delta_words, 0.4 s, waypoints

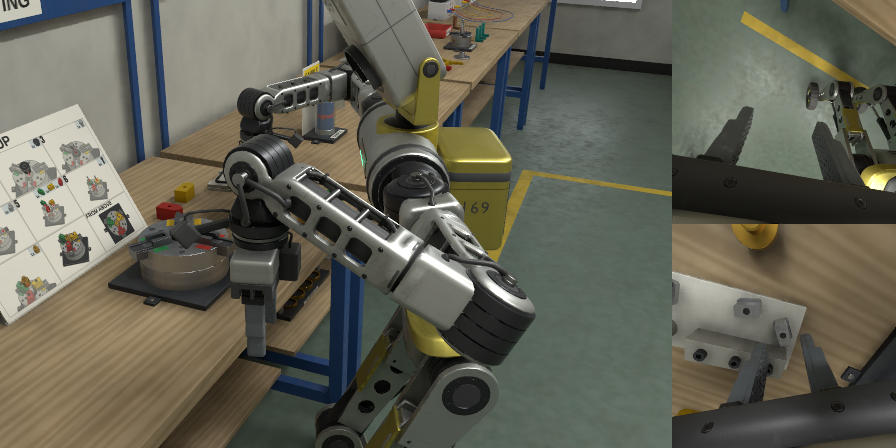R -156 652 1510, -1 100 -1, 27 0 -96, 34. L -78 504 768, 0 100 0, 10 0 100, 62. Base. Camera 725, 1 43 90, 100 -2 0

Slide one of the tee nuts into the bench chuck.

R left 2 down 16 tipright 1 close 10 L right 0 B500500500
